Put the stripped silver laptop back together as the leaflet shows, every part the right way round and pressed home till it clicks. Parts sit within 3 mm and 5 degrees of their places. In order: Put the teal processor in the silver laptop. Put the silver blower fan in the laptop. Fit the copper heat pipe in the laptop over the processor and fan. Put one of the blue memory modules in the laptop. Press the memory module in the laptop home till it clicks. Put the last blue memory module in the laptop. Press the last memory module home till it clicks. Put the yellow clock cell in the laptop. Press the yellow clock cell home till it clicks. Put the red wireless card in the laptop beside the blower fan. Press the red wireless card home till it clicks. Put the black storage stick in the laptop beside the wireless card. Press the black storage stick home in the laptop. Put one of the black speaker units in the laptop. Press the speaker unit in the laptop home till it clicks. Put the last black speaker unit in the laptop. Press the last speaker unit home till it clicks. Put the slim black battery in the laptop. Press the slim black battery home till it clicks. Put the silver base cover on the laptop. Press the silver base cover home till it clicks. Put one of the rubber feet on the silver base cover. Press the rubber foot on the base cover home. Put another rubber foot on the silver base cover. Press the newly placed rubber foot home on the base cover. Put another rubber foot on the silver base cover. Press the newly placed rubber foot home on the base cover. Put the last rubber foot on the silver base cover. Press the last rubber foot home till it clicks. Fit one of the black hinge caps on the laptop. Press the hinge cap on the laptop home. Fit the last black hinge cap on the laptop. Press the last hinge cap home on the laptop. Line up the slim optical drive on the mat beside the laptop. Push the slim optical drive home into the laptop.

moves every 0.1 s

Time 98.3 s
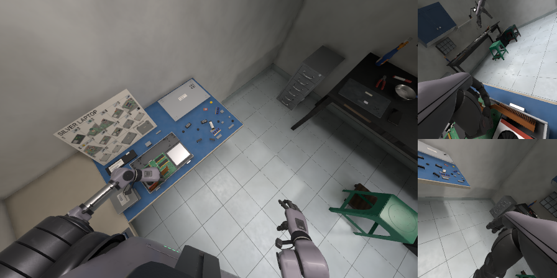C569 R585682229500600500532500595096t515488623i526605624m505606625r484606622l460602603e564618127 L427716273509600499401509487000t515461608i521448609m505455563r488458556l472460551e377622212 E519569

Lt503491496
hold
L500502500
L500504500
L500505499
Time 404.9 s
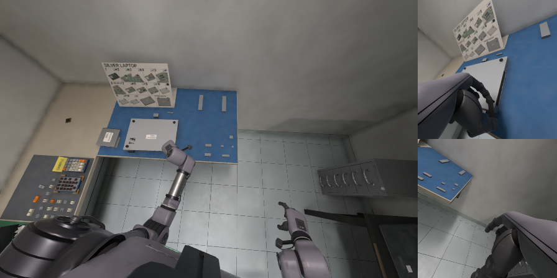C569 R583680227500600500532500595056t515498624i525595626m505544574r489540566l473538560e562617125 L447704313501600500565500424019t514478624i522432625m505455562r488457555l472460551e449649215 E519569

L481501498500466501500t506474492
L481501498500467501500
L481501497499467501500
L481502497499467500500
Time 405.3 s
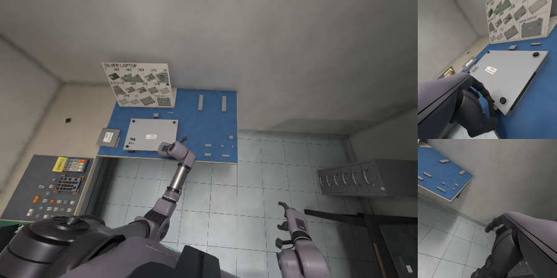C569 R583680227500600500532500595056t515498624i525595626m505544574r489540566l473538560e562617125 L439705312499600501595501468019t515478624i522432625m505455562r488457555l472460551e448649223 E519569

L482503498499468500500
L484506498499472501500
L487508499499477501500
L491514499499483500500
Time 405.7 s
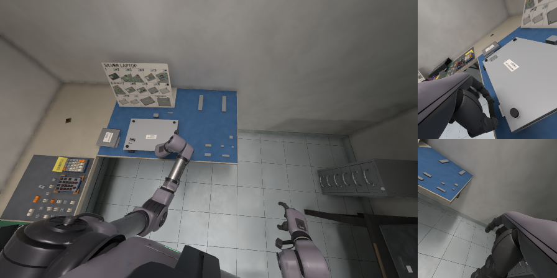C569 R583680227500600500532500595056t515498624i525595626m505544574r489540566l473538560e562617125 L432707311499600501600501507019t515478624i522431625m505455562r488457555l472460551e445650232 E519569

L494518499499488500500
L497513499
L499505500500498500500
L500500500
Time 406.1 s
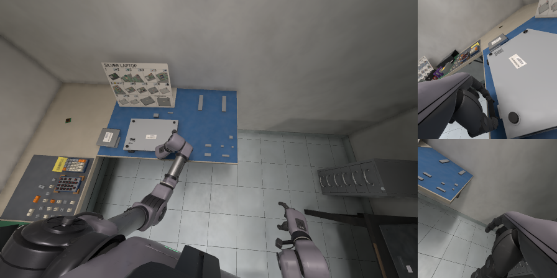C569 R583680227500600500532500595056t515498624i525595626m505544574r489540566l473538560e562617125 L430712311499600501598501518019t515478624i522431625m505455562r488457555l472460551e444649236 E519569

hold
hold
L499502500503500500500
L499504500505500500500
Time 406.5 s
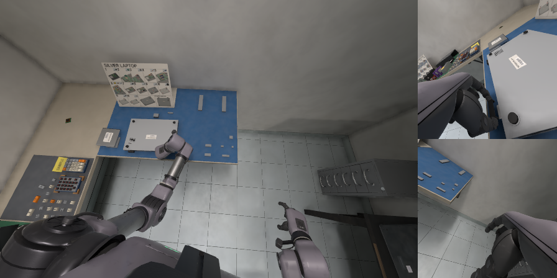C569 R583680227500600500532500595056t515498624i525595626m505544574r489540566l473538560e562617125 L430713311499600503598501518019t515478624i522431625m505455562r488457555l472460551e444649235 E519569

L499506499505500500500
L500508500
L500508502
L500507503
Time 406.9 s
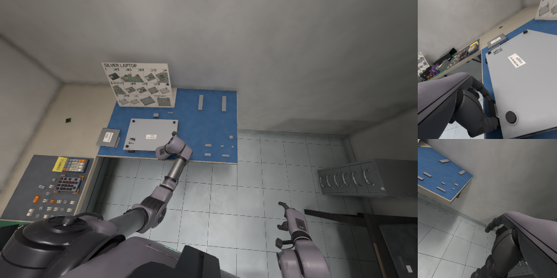C569 R583680227500600500532500595056t515498624i525595626m505544574r489540566l473538560e562617125 L430715311499600506598500518019t515478624i522431625m505455562r488457555l472460551e444650234 E519569

L500506502
L500506500
hold
hold
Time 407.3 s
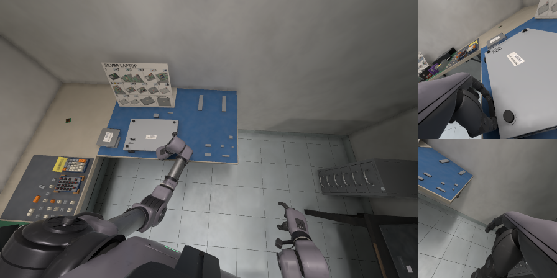C569 R583680227500600500532500595056t515498624i525595626m505544574r489540566l473538560e562617125 L430717312499600506598500518019t515478624i522431625m505455562r488457555l472460551e444649235 E519569

hold
hold
L500502500
L500504501
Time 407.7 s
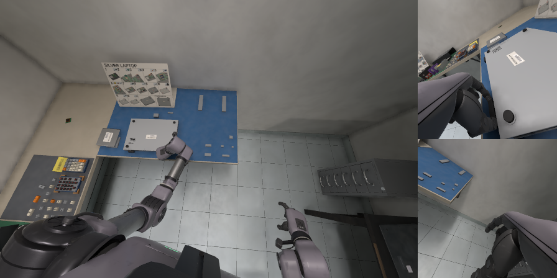C569 R583680227500600500532500595056t515498624i525595626m505544574r489540566l473538560e562617125 L430718312499600506598500518019t515478624i522432625m505455562r488457555l472460551e444649235 E519569

L501505501
L501504501
L501505501
L500506501
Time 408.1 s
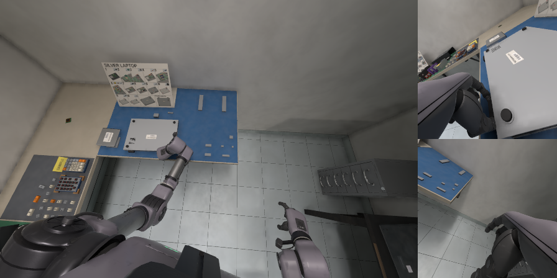C569 R583680227500600500532500595056t515498624i525595626m505544574r489540566l473538560e562617125 L430720312499600506598500518019t514477624i522431625m505455562r488457555l472460551e444649236 E519569

L500506501
L501507500
L501507500
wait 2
Lt504486497i499513496
Lt501500500i500501500
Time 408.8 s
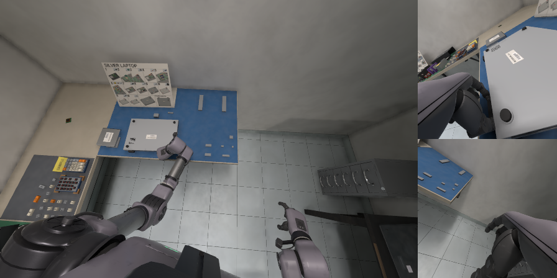C569 R583681227500600500532500595056t515498624i525595626m505544574r489540566l473538560e562617125 L430720312499600507598500518019t513477624i522431625m505455562r488457555l472460551e444649236 E519569

Lt500501500i500499500
hold
Lt500501500
Lt501502500i500499500
Lt501505500i500497500
Lt501506500i500496500
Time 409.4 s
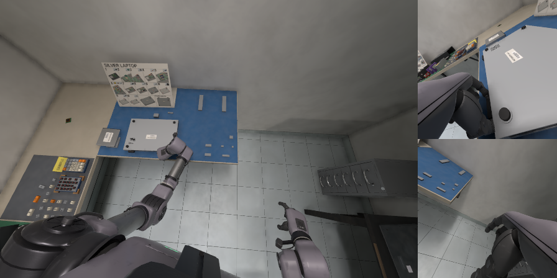C569 R583680227500600500532500595056t515498624i525595626m505544574r489540566l473538560e562617125 L430721312499600507598500518023t513480623i523428625m505455562r488457555l472460551e444649236 E519569

hold
Lt501506501
Li500496501
Lt501507501
L501501500t502507501
L501500500
L501499500t502506500
L501498501
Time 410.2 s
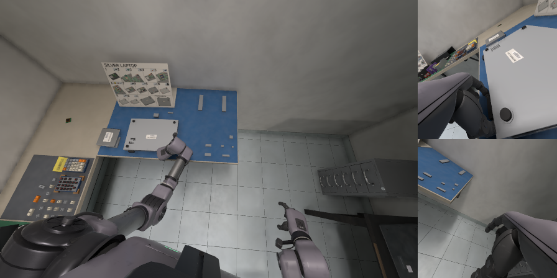C569 R583680227500600500532500595056t515498624i525595626m505544574r489540566l473538560e562617125 L430721312499600506598500518029t513484624i523425626m505455562r488457555l472460551e444649236 E519569

L501496501i500501500
L501495501i500502500
L501492501t502501500
L500487501t502500500
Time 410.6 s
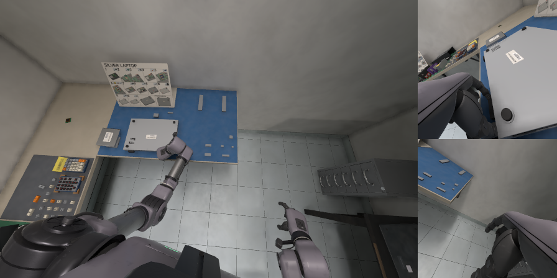C569 R583680227500600500532500595056t515498624i525595626m505544574r489540566l473538560e562617125 L430719312499600506598500518031t513486624i523426626m505455562r488457555l472460551e444649236 E519569

L500486501t502499500
hold
Lt501498500
hold
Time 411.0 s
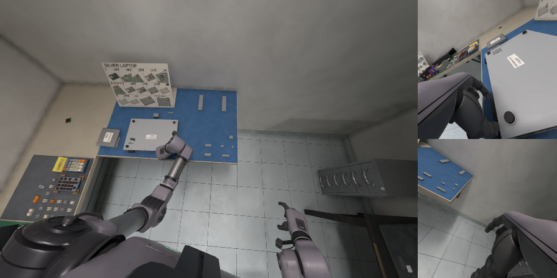C569 R583680227500600500532500595056t515498624i525595626m505544574r489540566l473538560e562617125 L430715312499600506598500518029t514485624i523426626m505455562r488457555l472460551e444649235 E519569

Lt500498500
Lt500498500
Lt500497500
L499500501
hold
L499500500t499500500
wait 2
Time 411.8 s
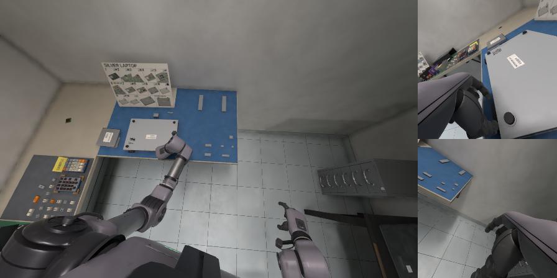C569 R583680227500600500532500595056t515498624i525595626m505544574r489540566l473538560e562617125 L430715312499600506598500518027t514483624i523426626m505455562r488457555l472460551e444649235 E519569

L508499500498500495500m500501504r500501503l500501503
L516498500496500491500t501500501m500502507r500501505l500501504
L518499500495501491500m500502507r500501506l500501505
L513502499496501494500t501499500i500499500m500500506r500501506l500501504
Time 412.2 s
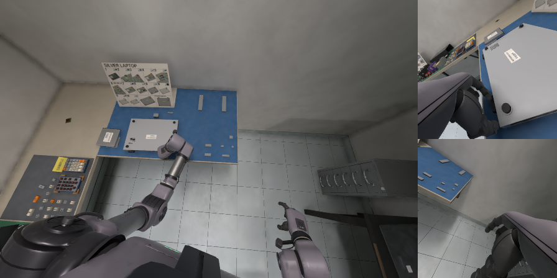C569 R583680227500600500532500595056t515498624i525595626m505544574r489540566l473538560e562617125 L435715312508600502598492518026t514483625i523426626m505457569r488458560l473461555e445649236 E519569

L507504499498500496500m500499505r500501505l500501504
L502506500r500501504
L501508500
L502510500
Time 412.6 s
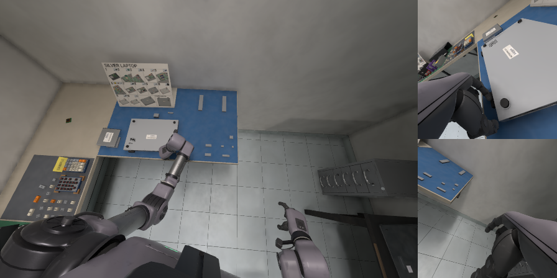C569 R583681227500600500532500595056t515498624i525595626m505544574r489540566l473538560e562617125 L436716312510599500598490518025t514482624i523427625m505456574r489460566l473462559e445649237 E519569

hold
hold
Li500496501
hold
L503508500i500496502
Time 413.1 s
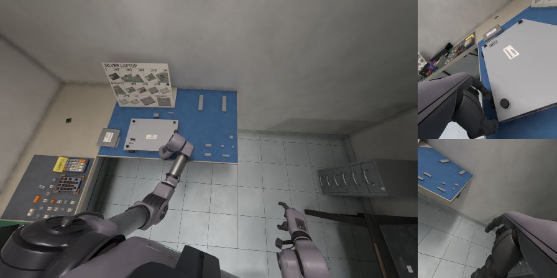C569 R583681227500600500532500595056t515498624i525595626m505544574r489540566l473538560e562617125 L436716312509600501598491519025t514482624i523428624m505456574r489460566l473462559e446649237 E519569

L503501500i500495502
L503492500
L501481500
L499473500i500501500
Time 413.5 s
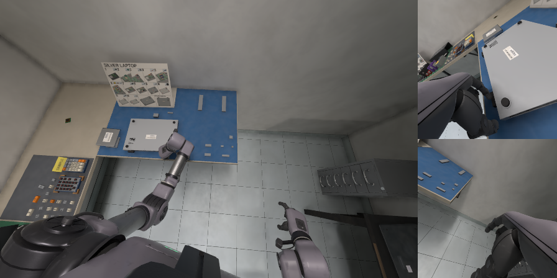C569 R583680227500600500532500595056t515498624i525595626m505544574r489540566l473538560e562616125 L437712312511599500598489518027t514482624i523423626m505456574r489460566l473462559e445649236 E519569

L499475500
L500480500i500502499
L500488500
L500496500
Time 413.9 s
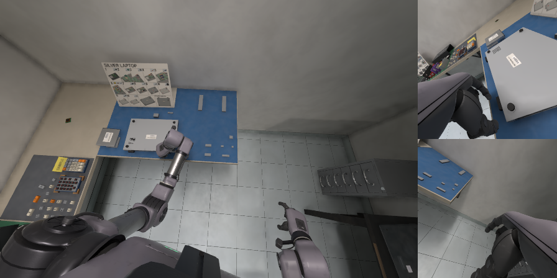C569 R583680227500600500532500595056t515498624i525595626m505544574r489540566l473538560e562617125 L437704312511599500598489518026t514482624i523425626m505456574r489460566l473462559e445649235 E519569

Lm500500501
hold
hold
Lt500507501i501491500m500499505r500500501
Lt500525500i503471496m500487524r500498515l500501507
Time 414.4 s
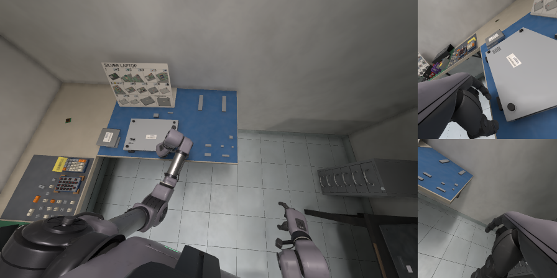C569 R583680227500600500532500595056t515498624i525595626m505544574r489540566l473538560e562617125 L437704312511599500598489518029t514483624i523423625m505456576r489460566l473462559e445649235 E519569

Lt500543492i505455487m500452539r498474542l499493530
Lt501542486i504460483m500428527r494429542l492457544
Lt501531483i503472483m500432506r493414517l483416516
Lr495443496l484427493
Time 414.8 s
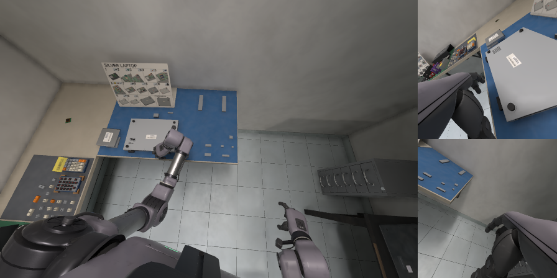C569 R583680227500600500532500595056t515498624i525595626m505544574r489540566l473538560e562617125 L437704312511599500598489518096t516523617i528374609m505387613r484395615l464417606e445649235 E519569

Lm500480492r498478491
Lr499490493l498491491
Lt500503496l499495494
B500505500
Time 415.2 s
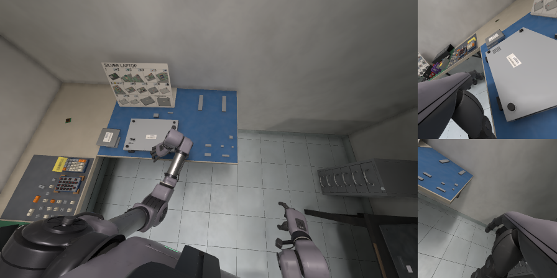C569 R583680227500600500532500595056t515498624i525595626m505544574r489540566l473538560e562617125 L437704312511599500598489518096t515537607i529368604m505367606r481368602l456378585e445649235 E519569

Ll499497496 B501514500
B503527501
B505540502
B506551502
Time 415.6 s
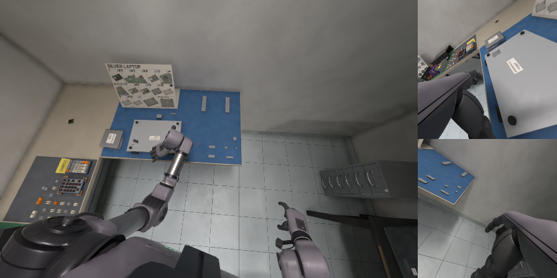C569 R581683227500600500532500595056t515498624i525595626m505544574r489540566l473538560e558619126 L434707311511599500598489518096t515538607i529368604m505367606r481367601l455375581e440652236 E519569

L498499501 B507558502
B507564503
B507566503
B507567503
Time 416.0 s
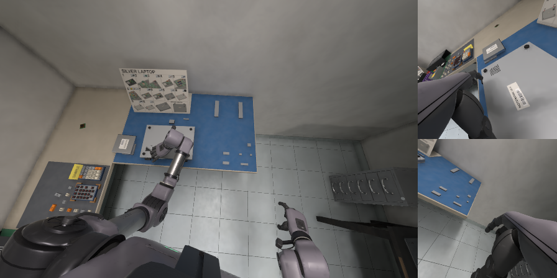C569 R579684229500600500532500595056t515498624i525595626m505544574r489540566l473538560e558620127 L432708313511599500598489518096t515538607i529368604m505367606r481367601l455375581e441653237 E519569

B507564503
B507558503
B506551502
B504540501
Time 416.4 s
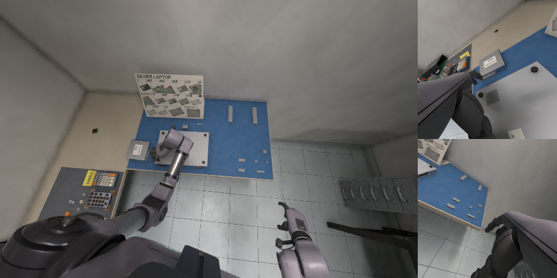C569 R580684225500600500533500594056t515498624i525595626m505544574r489540566l473538560e559620123 L434707311511599500598489517096t515538607i529368604m505367606r481367601l455375581e442652234 E519569

B503528501
B502514501
hold
hold
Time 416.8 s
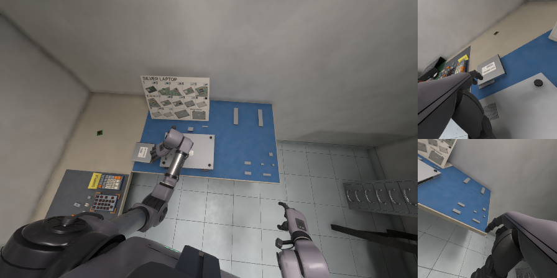C569 R580685224500600500534500594056t515498624i525595626m505544574r489540566l473538560e558621123 L435708311511599500598489516096t515538607i529368604m505367606r481367601l455375581e442654235 E519569

hold
hold
hold
hold
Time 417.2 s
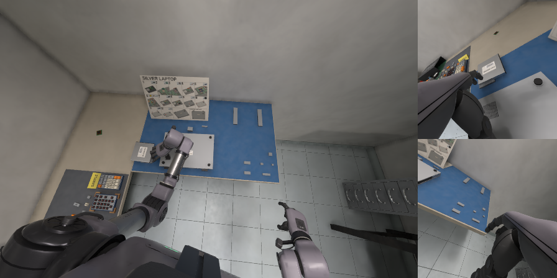C569 R580685224500600500534500594056t515498624i525595626m505544574r489540566l473538560e558621123 L435708311511599500598489517096t515538607i529368604m505367606r481367601l455375581e442654235 E519569

L497500500501507500500i500502502m500502502r500502502l500502502
L493500500502514501500t500498502i500501501m500501501r500504504l501503504
L489501500502522501500t499490507i500505503m500503501
L487501501503527501500t500499500i500502502m500503502r500501501l500501501
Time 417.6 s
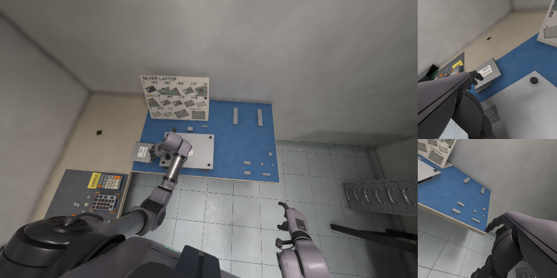C569 R580685224500600500534500594056t515498624i525595626m505544574r489540566l473538560e558621123 L433708311511599500599489503096t515536608i529369606m505368607r481370604l456377584e440654230 E519569

L485500501503531501500t500496502i500503503m500503502r500500501l500500501
L484500500503532501500t500504497i500500501m500501502
L484500501504534501500
L484501501504534500500t500503498
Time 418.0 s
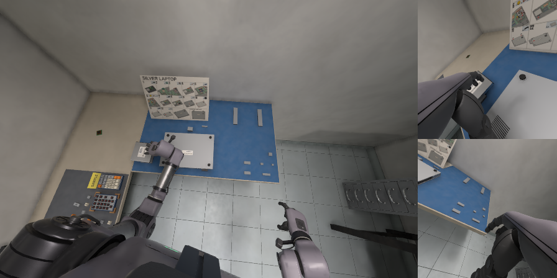C569 R580685224500600500534500594056t515498624i525595626m505544574r489540566l473538560e558621123 L426709312509600499589492454096t515535609i529372608m505371609r481370606l456378585e430654220 E519569

L484501501504534500500
L484500501503533501500
L484500501503533501500
L484500501503532500500
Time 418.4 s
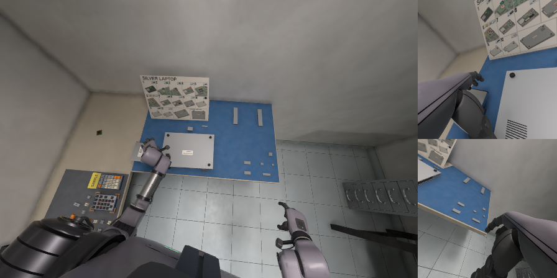C569 R580685224500600500534500594056t515498624i525595626m505544574r489540566l473538560e558621123 L421709312507600499562495422096t515536608i529372608m505371609r481370606l456378585e414651213 E519569

L483500501503533500500
L483500501503534500500
L484501501502534500500
L484501501502533500500
